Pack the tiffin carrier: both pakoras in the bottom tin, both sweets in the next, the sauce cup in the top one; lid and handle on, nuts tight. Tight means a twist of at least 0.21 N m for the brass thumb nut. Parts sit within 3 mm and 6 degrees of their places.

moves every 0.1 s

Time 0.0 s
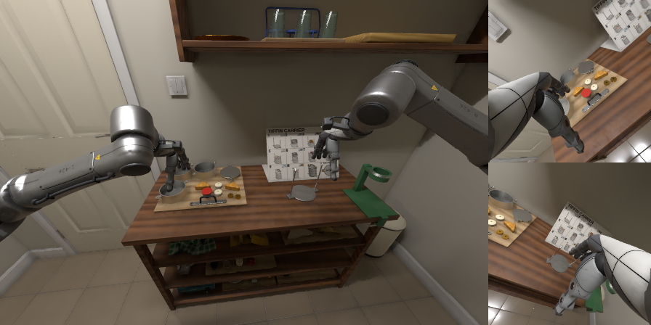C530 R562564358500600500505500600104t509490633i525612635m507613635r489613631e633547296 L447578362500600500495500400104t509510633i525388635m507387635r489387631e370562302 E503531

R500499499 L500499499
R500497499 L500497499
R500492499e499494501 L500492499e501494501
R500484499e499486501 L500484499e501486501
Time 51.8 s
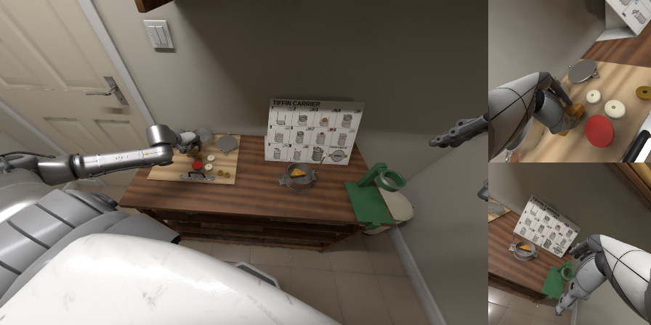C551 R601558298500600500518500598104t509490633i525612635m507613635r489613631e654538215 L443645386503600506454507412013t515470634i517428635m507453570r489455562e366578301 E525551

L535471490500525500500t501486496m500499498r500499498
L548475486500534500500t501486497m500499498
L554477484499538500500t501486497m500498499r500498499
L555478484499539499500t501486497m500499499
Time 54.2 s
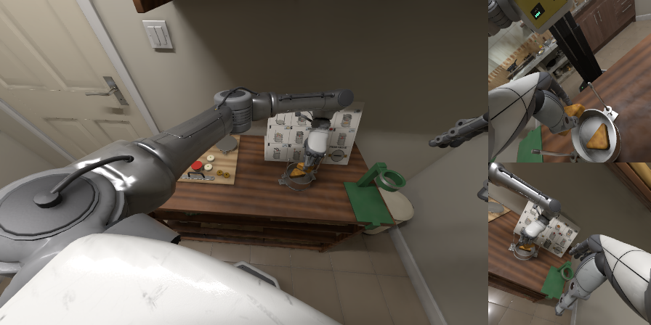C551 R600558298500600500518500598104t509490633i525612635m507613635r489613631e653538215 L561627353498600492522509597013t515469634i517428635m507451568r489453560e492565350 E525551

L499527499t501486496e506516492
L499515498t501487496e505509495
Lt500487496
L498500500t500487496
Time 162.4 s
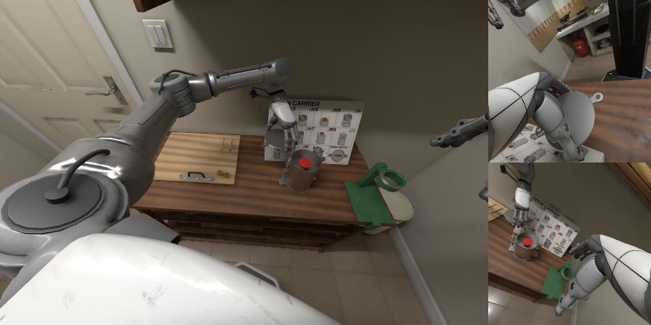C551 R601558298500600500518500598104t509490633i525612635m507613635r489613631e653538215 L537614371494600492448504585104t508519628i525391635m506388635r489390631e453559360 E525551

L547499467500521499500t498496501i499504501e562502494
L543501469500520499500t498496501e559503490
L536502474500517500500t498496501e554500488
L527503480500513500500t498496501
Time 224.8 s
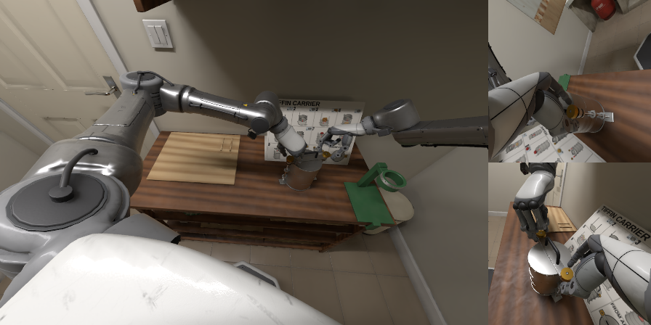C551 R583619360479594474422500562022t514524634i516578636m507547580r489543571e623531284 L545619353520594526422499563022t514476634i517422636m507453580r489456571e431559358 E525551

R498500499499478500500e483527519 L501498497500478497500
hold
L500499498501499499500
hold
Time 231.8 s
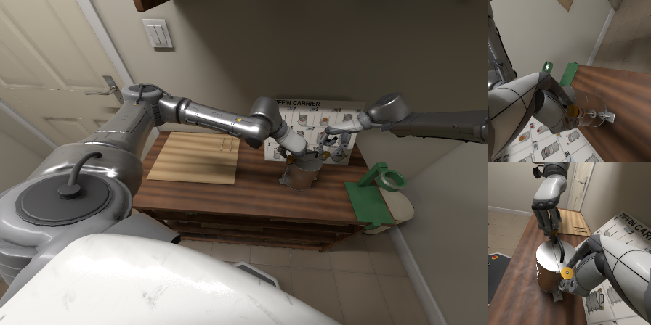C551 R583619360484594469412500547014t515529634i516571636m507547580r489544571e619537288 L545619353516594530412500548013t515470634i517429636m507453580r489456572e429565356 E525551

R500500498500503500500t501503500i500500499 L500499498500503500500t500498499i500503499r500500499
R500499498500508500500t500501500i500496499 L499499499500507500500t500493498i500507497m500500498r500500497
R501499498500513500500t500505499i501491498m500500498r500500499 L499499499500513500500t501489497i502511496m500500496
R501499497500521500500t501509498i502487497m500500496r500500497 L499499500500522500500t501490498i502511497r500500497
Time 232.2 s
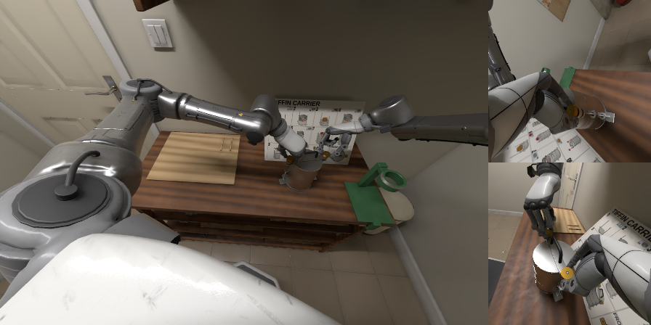C551 R583619360480594472419500559013t515530634i517570636m507547579r489544571e622535286 L545619353520594528420500560012t515469634i517430635m507453577r489456569e429562357 E525551

R502499497501529499500t501511497 L498499501500529500500t501490498m500500497r500500497
R502499496501533499500t501511497i502488497m500500497r500500497 L498499501500532500500t500490498m500500497r500500497
R501499496501534500500t501511498i501488497m500500497r500500497 L498499500500533501500t500491498i501511497m500500497r500500497
R501499496500534500500t501510498m500500497r500500497 L499499501500534501500t500492498m500500497r500500497
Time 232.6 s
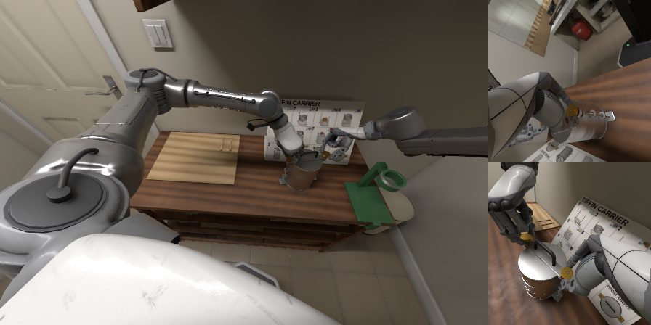C551 R583619360471594482450501587012t515530634i517569636m507547575r489544567e630528276 L545619354530594518450499587011t515468634i517430635m507453574r489456566e434556359 E525551

R501499496500534500500t501510498m500500497r500501497 L499499501499534501500t500491498m500500497r500499497
R500499496500534500500t501510497m500500497r500501497 L499499501499534501500t500491497m500500497r500499497
R499499496501534500500 L500499501500534501500t500491497m500500497
R499499496501533499500t501510498m500500497r500501497 L500499501500534501500t500491497m500500497r500499498
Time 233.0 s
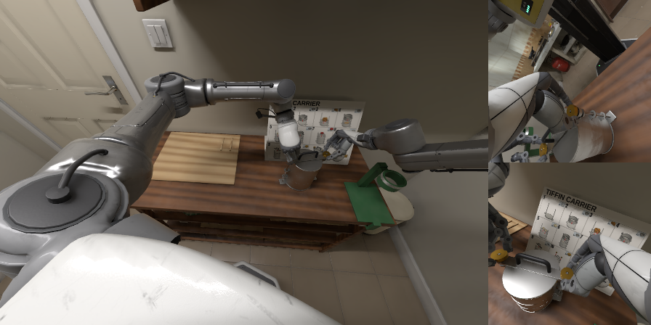C551 R583619360465594498497500600012t515530634i517569636m507548572r489545563e633522270 L545619354535594501497500600011t515469634i516430635m507453571r489455562e446560360 E525551

R499499496500533499500t501511498m500500497 L500499501500534501500t500491498m500499498e543499500
R498499497500534500500t501511498m500500497r500501498e493497508 L500499501501534501500t500491498m500499498r499499499
R498499497500534499500t501511497m500501498r500501499e498509507 L501498501501533501500t500491498m500499499
R498500496500533499500t501510497i501490497r500501499e499519509 L501499501501533501500t500490498r500499499
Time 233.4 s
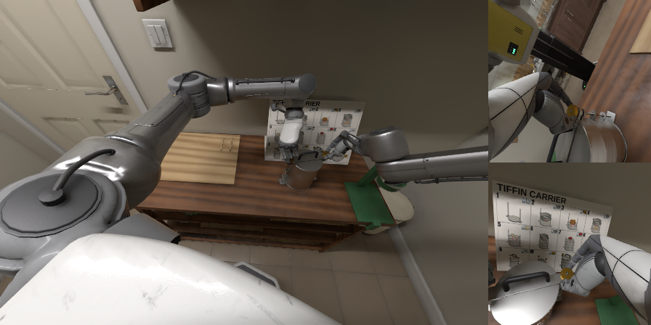C551 R583619360470594517549500587012t515530634i517568636m507548568r489546561e631520271 L545619354531593482550500587012t515469634i517430635m507452568r489454561e462559359 E525551

R498500496500531499500t501509497i501491497e497521512 L501499501501532501500t500491498
R498499497499520499500t501509498e495513511 L501499500501520501500t500491498
R498499498499508499500t501511497i502490497 L500499499501507501500t500491498
R498499499t501511497 Lt499491498
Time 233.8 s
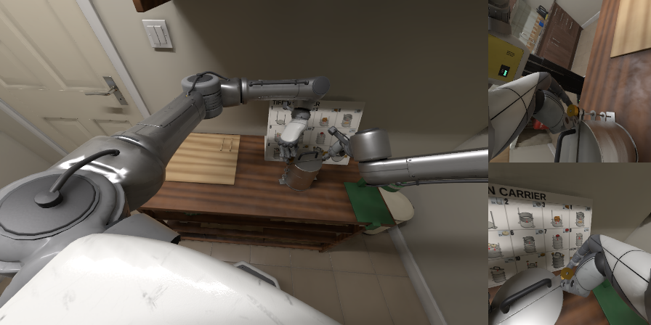C551 R583620359475594523569501573013t515530634i516568635m507549568r489547560e630526274 L545620354526594475569500573012t515469634i517430635m507452568r489453560e471559358 E525551

Rt501511497 Lt499491498
Rt501511498i501489497 Lt499494499i501507499
Rt501511498 Lt499497499i501504499m500500501r500501501
Rt501511498 Lt499496499i501505499m500500502r500501502
Rt501511497 Lt499497499i501504499
Rt501511497 Lt499496499i500504499m500500502r500501502
Rt501511497 Lt499496499m500501502r500501502
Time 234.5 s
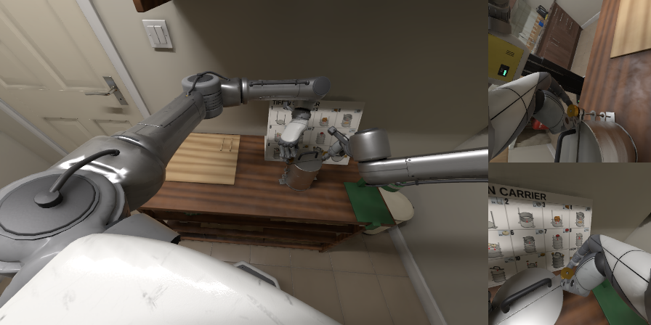C551 R583620359475594523569500573012t515530634i516569635m507549568r489547560e630526274 L545620354525594476569500573013t515470634i517430635m507452570r489455563e471559358 E525551

R499499500t501510497 Lt499496499
Rt501511497 Lt499497499m500500502
R498499500t501511497 Lt499497499r500500501
Rt501511497 Lt499496499
Rt501511497 Lt499496499
Rt501511498 Lt499496499
Rt500505499i501494499 Lt499498500i500502500
Rt500500501i500499500 Lt500501500i500501500
Rt500499500i500501500 Li500499500
Lt500501500
R499500499500499500500t500499499i500501499 L499499499500499500500t500501500i500499500
R500499499500498500500i500501500 L499499499500498500500t500501500i500499500
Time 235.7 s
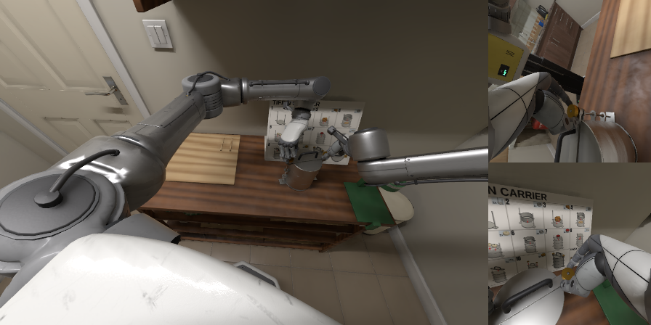C551 R583620360475594523568500573015t515528634i516571635m507549568r489547560e630526274 L545620354525594476569500573015t515471634i517428635m507452572r489455564e471559358 E525551

R501499499500495500500t499495500i500505500m500500501r500500501 L499499499501495500500t499504500i500496500
R501499500500489500500t499495500i500507500m500501504r500498505 L499499499501489500500
R500499500500478500500m500499506r500497507e508500489 L498499498500479500500i500496500m500501503r500501503
R500499501500465500500t500499500m499500506r500497507 L498499496499466500500t500502500m500501505r500501505
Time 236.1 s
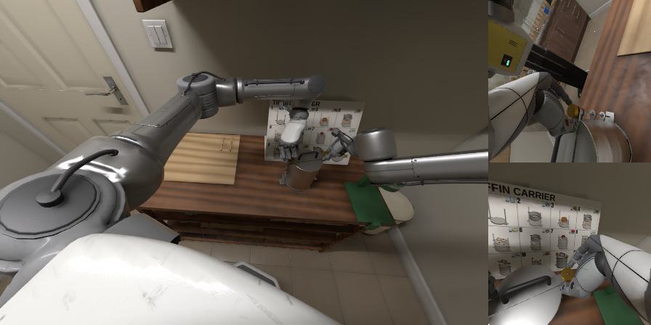C551 R583620360473594519559501581022t514524634i516576635m507549570r489545563e632525272 L545620354527594480559500580020t515474634i517425635m507452572r489455564e466559359 E525551

R501498502501457501500m499500506r500499506e506496490 L497499496500457499500m500500506r500501505
R501498502501454501500m500499506 L497499496500453499500r500500504
R500498502500453501500 L498499496499453499500e452499500
R499499503500453501500i500499500m500499503r500500501 L498499496499453499500m500500502e454495498
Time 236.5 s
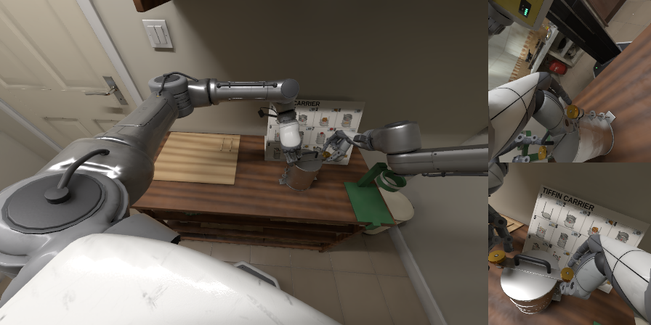C551 R583620360467594497493501600023t514524634i516579635m507547579r489544570e632522271 L545620354533594503493499600022t514476634i517423635m507453579r489456570e446559360 E525551

R499498503500454501500 L499499497500453499500e460491497
R498498502500454501500e477517532 L500499497500454498500
R498497502500455501500e480532531 L501499496500456498500e474496497
R498499501499457501500e480544530 L501499494500458498500e480521494
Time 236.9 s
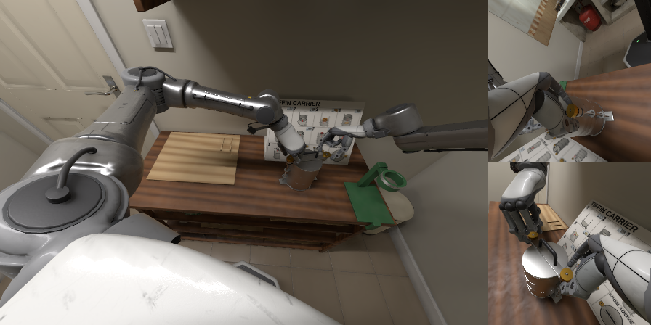C551 R583619361475594478432500574022t514524634i516578635m507547580r489543571e624527282 L545620354523594524432498574022t514476634i517423635m507453580r489456571e433555359 E525551

R498500500499463500500e479545527 L502499494500464498500e487537492
R499500499499478500500 L501499497500478497500e494528494
L501499498501492498500
hold
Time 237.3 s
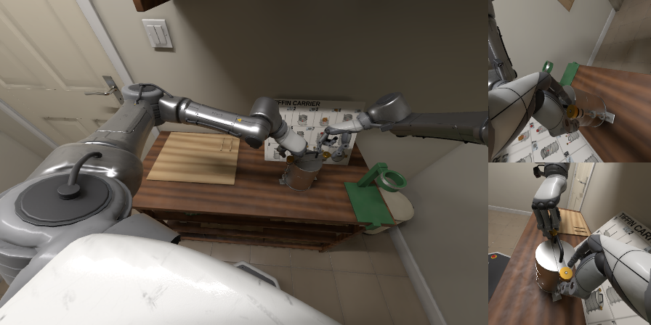C551 R583619360484594470411500547022t514524634i516578635m507547580r489543571e619538288 L545619353516594530412500547022t514476634i517423635m507453580r489456571e429565356 E525551

hold
hold
hold
hold
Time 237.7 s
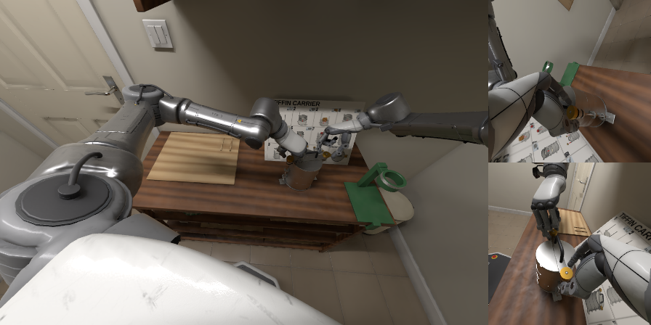C551 R583619361484594470412500547022t514524634i516578635m507547580r489543571e619538288 L545620353516594530412500547022t514476634i517423635m507453580r489456571e429565356 E525551

hold
R500499498
hold
R500499498
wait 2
L499498499
R499499498t501503500i500496500 L500498500t500497500i499504500
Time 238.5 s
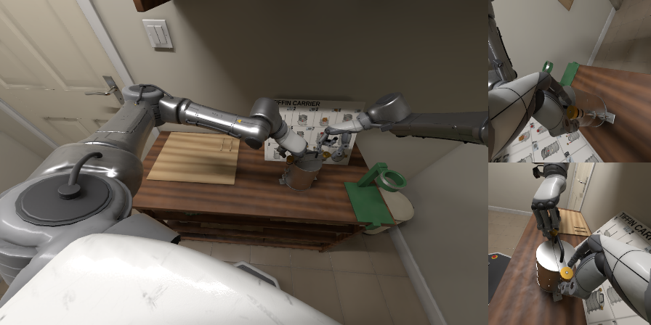C551 R583620360484594470412500547022t514524634i516578635m507547580r489543571e619538288 L545619353516594530412500547022t514476634i517423635m507453580r489456571e429565356 E525551

R499499497500501500500t501506500i500493500 Lt501494501i500505500
Ri500496500 L500499500500501500500t501496501i500505500
Ri500496499m500500499 Lt500496500i500505500
R500499499500501500500t500498500i500499500m500500501 L499499499500501500500i500503500
